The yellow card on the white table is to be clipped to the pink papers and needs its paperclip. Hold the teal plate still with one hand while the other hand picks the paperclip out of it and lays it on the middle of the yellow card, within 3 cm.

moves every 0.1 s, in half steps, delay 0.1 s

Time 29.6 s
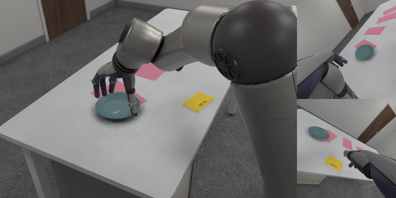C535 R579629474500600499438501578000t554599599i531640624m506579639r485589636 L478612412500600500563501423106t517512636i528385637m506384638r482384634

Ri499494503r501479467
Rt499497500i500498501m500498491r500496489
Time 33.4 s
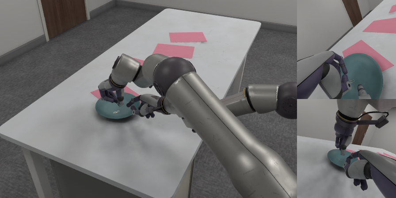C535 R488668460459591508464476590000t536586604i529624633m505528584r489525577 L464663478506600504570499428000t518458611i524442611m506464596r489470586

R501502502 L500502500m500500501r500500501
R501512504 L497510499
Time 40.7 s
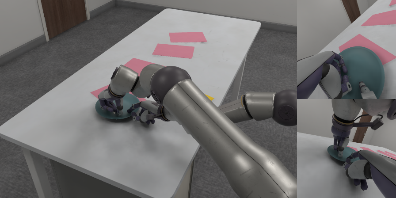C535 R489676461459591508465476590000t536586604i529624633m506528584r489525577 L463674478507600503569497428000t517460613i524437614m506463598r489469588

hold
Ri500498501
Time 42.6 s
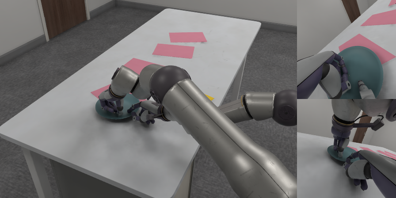C535 R489676461458591508465476590000t536586604i529624633m505528584r489525577 L464674478507600503569498428000t518456612i524442614m505463598r489469588

L504506494t500499501
L505506496t500498501
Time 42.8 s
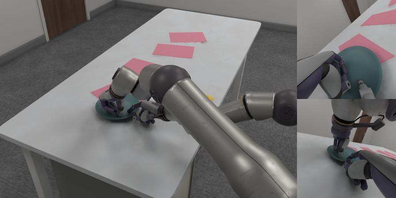C535 R489676461458591508465476590000t536586604i529624633m505528584r489525577 L465674477507600503569498428000t517456612i524444614m506463598r489469588

hold
L502506499t500498500
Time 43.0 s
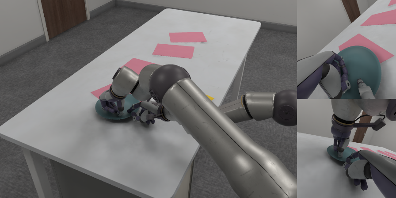C535 R489676461458591508465476590000t536586604i529624633m506528584r489525577 L465674477507600503569498428000t517455613i524444614m506463598r489469588

L502504499t501498497i500505497m500501498r500501498
L502502499t501493494i499509493m500502495r500502495
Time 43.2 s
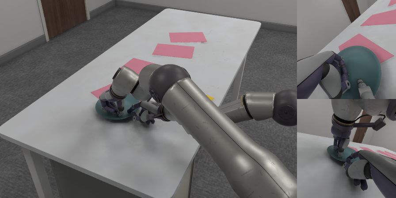C535 R489676461458591508465476590000t536586604i529624633m506528584r489525577 L465674477507600503569498428000t517455613i524444614m506463598r489469588

L500500500t502488492i499512490m500502495
L500494500i499511491m500502495r500501495
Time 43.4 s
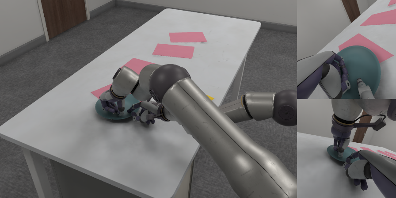C535 R489676461459591508465476590000t536586604i529624633m505528584r489525577 L465674477507600503569497428000t517455612i523445613m506465595r489471585

L500488500m500502495r500501495
L500482500m500502495r500501495
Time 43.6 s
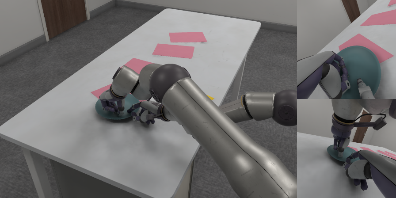C535 R489676461459591508465476590000t536586604i529624633m506528584r489525577 L465674477507600503569497428000t517455612i523445613m505466593r489471583

L500478500m500502495r500501495
L500476500m500501495r500501495
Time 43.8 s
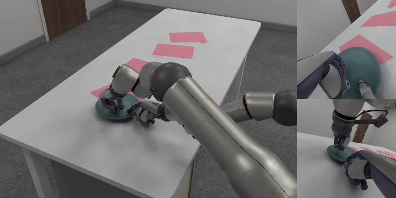C535 R489676461459591508465476590000t536586604i529624633m505528584r489525577 L465671477507600503569497428000t517455612i523445613m505467589r489472579

L500478500m500501495r500501495
L500482500m500501495r500500495
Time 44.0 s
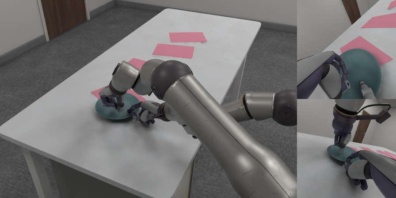C535 R489676461459591508465476590000t536586604i529624633m506528584r489525577 L465669477507600503569497428000t517455612i523445613m506468585r489473575

Ri500499500 Lm500501495
Lm500500496r500499497
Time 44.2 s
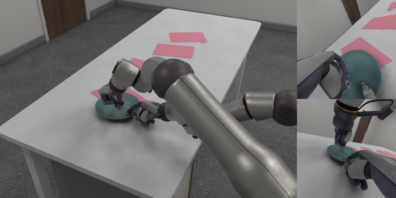C535 R489676461459591508465476590000t536586604i529624633m505528584r489525577 L465667477507600503569497428000t517455612i523445613m505469582r489473572

hold
Lm500499498
L505492502
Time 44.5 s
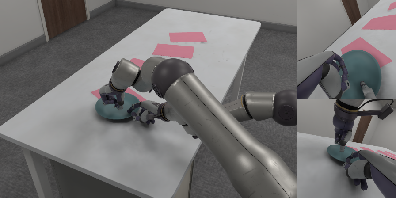C535 R489676461459591508465476590000t536586604i529624632m506528584r489525577 L465667477507600503569497428000t517455612i523445613m506468579r489472571

L515478505500502500500
Ri500498501 L535470515500506500500
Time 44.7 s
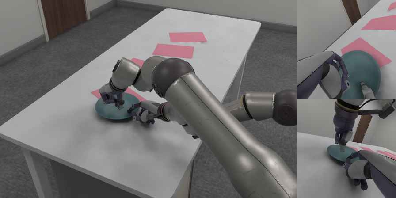C535 R489676461459591508465476590000t536586604i529624632m506528584r489525577 L466666477507600503569497428000t517455612i523445613m506468578r489472571

L561474527499512503500
L581482537499518503500
